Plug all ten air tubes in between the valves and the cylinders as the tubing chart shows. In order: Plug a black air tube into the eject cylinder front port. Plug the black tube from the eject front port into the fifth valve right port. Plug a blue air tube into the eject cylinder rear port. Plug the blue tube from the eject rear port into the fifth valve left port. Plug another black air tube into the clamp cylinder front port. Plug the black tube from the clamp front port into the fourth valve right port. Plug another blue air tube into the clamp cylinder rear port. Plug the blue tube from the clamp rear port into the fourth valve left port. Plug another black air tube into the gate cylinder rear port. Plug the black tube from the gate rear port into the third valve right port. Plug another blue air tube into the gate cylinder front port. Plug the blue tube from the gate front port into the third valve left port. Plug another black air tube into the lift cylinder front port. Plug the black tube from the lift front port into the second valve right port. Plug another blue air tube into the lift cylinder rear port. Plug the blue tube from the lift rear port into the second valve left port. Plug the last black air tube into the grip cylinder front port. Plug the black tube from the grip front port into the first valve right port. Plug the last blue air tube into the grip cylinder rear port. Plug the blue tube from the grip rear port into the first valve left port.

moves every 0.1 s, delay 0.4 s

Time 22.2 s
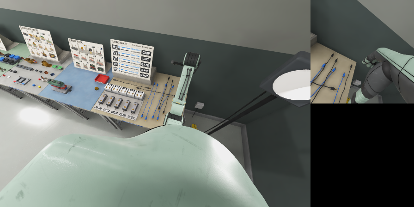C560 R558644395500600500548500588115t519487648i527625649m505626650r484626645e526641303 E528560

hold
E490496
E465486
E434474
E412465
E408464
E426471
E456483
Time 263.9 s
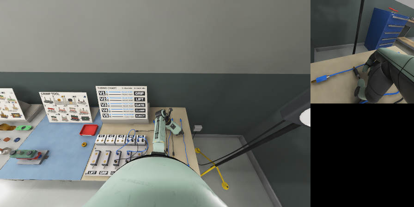C549 R552720364527593525567500426013t522534629i523579630m508552590r487549580e505657284 E500549

R500502500
hold
hold
Rt500502500i501497500
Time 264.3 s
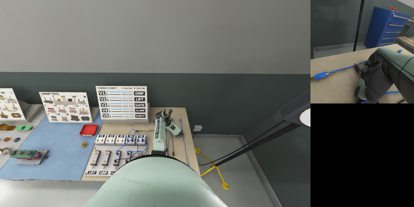C549 R552724364528593525567500425013t522534629i523579630m508552590r487549580e505656286 E500549

Rt500504500i501495500
hold
Ri500495500
Rt499502500i500496500
Ri500496500
Rt499502500i500495500
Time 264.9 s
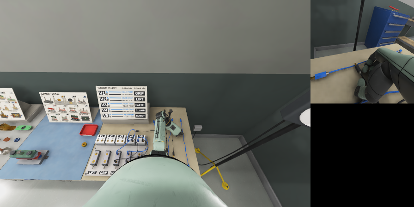C549 R552724364527593525567500426010t523535628i524577630m508552590r487549580e505656286 E500549

Rt499503500
Ri501495500
Rt500504500i501495500
Ri501495500
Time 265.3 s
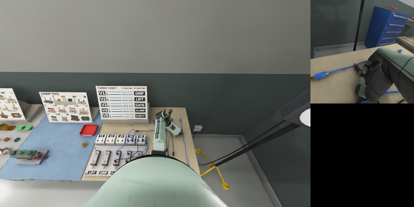C549 R552724364527593525567500426004t523538628i524571630m508552590r487549580e505656286 E500549

Rt500504501i500495500
Rt500504500i501495499
Rt500504501i501495499
R500501500t500504500
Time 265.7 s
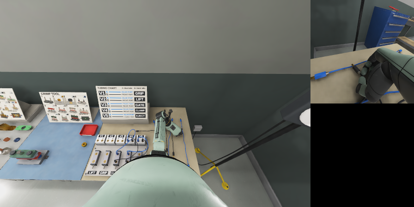C549 R552724364527593525567500426000t522541628i525566631m508552590r487549580e505656286 E500549

R500500500t500503499i500496498
Rt501512494i502488492m500500497r500500497
Rt503520488i504481485m500499496r500500496
Rt503523486i505479484
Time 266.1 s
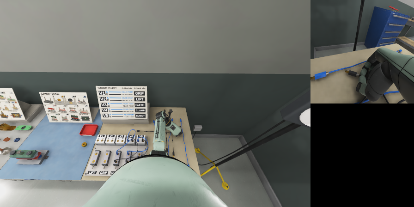C549 R552724364527593525567500426000t523544629i526562631m508552590r487549580e505656286 E500549

Rm500500496r500500496
Rt502520489i504482487m500500496
Rt501516491i503485490m500500496r500500497
R500499500t501512494i503488493m500500496r500501497
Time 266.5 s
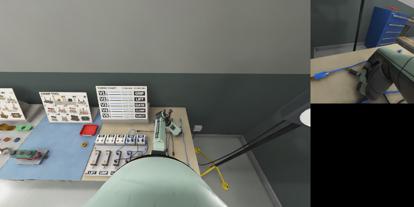C549 R552724364527593525567500426000t523545628i525561631m508552587r487549577e505656286 E500549

R500498500t500510495i502490494m500500496r500501497
R500497500m500500496r500501497
R500494500501499500500t501512494m500500496r500501497
R499491500502497500500t501513493i503488492m500501497r500501497
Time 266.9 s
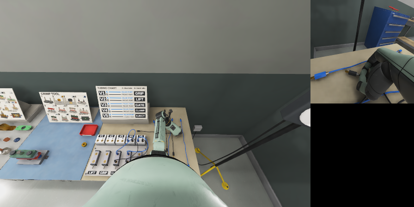C549 R552724364527593525567500426000t523546628i526560630m508552583r487549573e505656286 E500549

R499488500502496501500t501512494i503489493r500501498
R498485499502495501500m500502499r500501499
R498482499502493501500
R497478500501491501500t501513493i503488492
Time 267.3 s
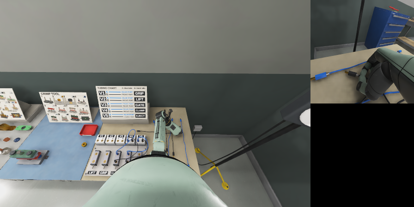C549 R552723364527593525567501426000t523546629i525560631m508552578r487550570e505657285 E500549

R497475500501490501500t501512493i503489492
R495473500501489500500
R494471499501487500500t501514492i503487491
R493468499500485500500t502517490i504485489
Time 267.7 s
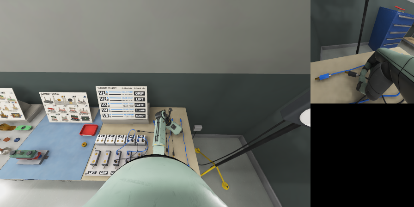C549 R551716364523592531573504432000t523546630i525560631m508554576r487551568e504659279 E500549

R493466499499484499500t502519489i504483488
R491467499499483498500t503521487i505481486
R490467500499483498500t503523485i505480484
R489468500498483497500t503524485i505479484
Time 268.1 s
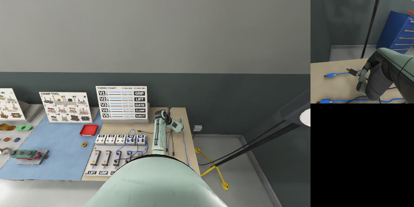C549 R549704364516592535584506446000t523545630i525561631m508554575r487551568e503662272 E500549

R487469500498483496500
R485470500498483496500
R485472500497483496500t503524484i505478483
R484473500497483495500
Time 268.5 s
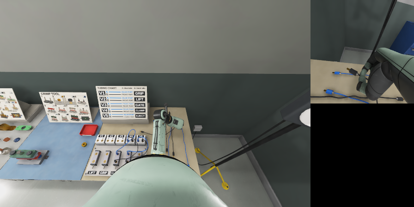C549 R545689363509592537595503469000t523546629i525560630m508554575r487551568e503663266 E500549

R483474501497483495500
R483475500497483494500t503522486i505480484
R482476500497484494500r500501499
R481479500497484494500t502518489i504483488
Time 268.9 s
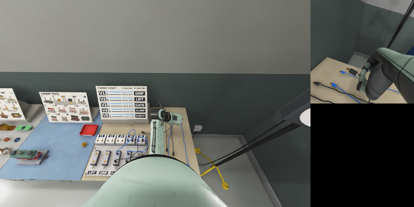C549 R539675363505593535600496495000t523546630i525560631m508554575r487551568e502664264 E500549

R480481500497484494500t502517489
R479482499496484494500t502518489
R479482500496484493500t502520488i504481486
R479484500497484493500t502518489i504483487
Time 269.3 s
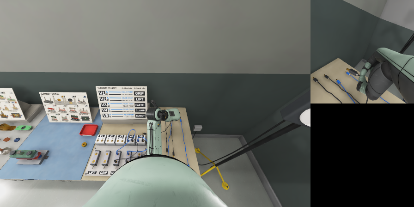C549 R531664363505595532597487521000t523546630i525561631m508554575r487552567e500664263 E500549

R479485500497484493500i504483488
R478486499496485493500i504483487
R477487500496485493500t501514492i503486490m500500499
R477489500496485492500t501513493i503488491
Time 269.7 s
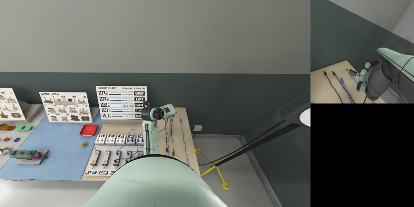C549 R522655363508596528587479545000t523546630i525561632m508554575r487552567e499664264 E500549

R477491500496485492500t501515492i503486490
R477491500496485492500t502517490i504483488m500500501
R477491499496485492500t501513493i503487491
R477492499496485492500
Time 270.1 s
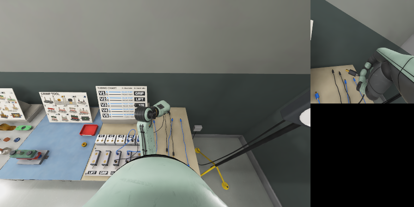C549 R512649362513596525571473566000t523545630i525561632m508554575r487552567e497663265 E500549

R476494500496485491500
R476494500496485491500
R477494500496486491500
R478494500496486491500
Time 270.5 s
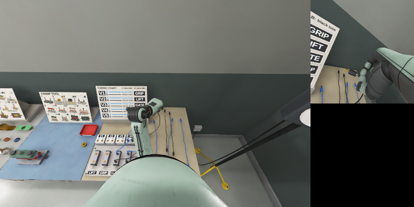C549 R502645362520595523550470581000t523546630i525562632m508554575r487552567e494663266 E500549

R479492500497486491500
R481489499497486490500
R483487499498486490500
R485485500499487490500
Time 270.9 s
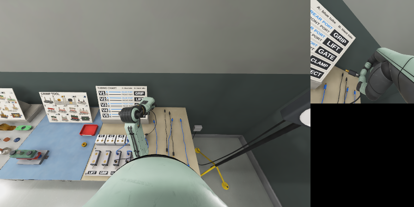C549 R492642362529593522525470592000t523546630i525562632m508554576r487552567e491662268 E500549

R488484501499488489500
R490485502499488489500
R491485504499488489500
R493486506498490488500
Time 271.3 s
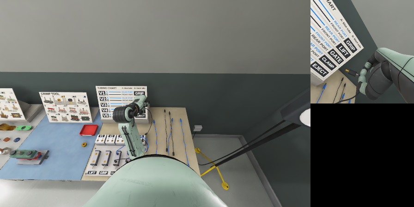C549 R483637362539589526500472596000t523546630i525562632m508554576r487552567e488661270 E500549

R495488507498491488500i503486490r500500501
R496489508498491488500i503487491
R498490508498492489500t501515492i503485490
R499492508498494490500t502517490i504483488
